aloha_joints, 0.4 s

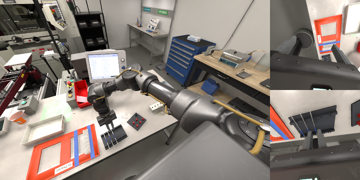R joints 83 1 -115 70 -71 21 -21, 469 -65 73, -36 -1 -93, 2 -100 0, 16. L joints 140 55 -135 123 -74 22 -150, 421 402 348, 1 -1 -100, 87 -50 1, 110. Torso joints 921. Base. Camera 121 -43 722, 62 -37 -69, -51 -86 0
[2.446, 0.961, -2.349, 2.142, -1.300, 0.376, -2.618, 1.00, 1.447, 0.017, -2.014, 1.224, -1.243, 0.372, -0.374, 0.14, 0.921, 0.000, 0.000, 0.000]

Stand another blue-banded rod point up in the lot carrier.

[2.445, 0.961, -2.350, 2.141, -1.300, 0.377, -2.619, 1.00, 1.410, -0.002, -2.040, 1.165, -1.219, 0.366, -0.404, 0.14, 0.921, 0.000, 0.000, 0.000]
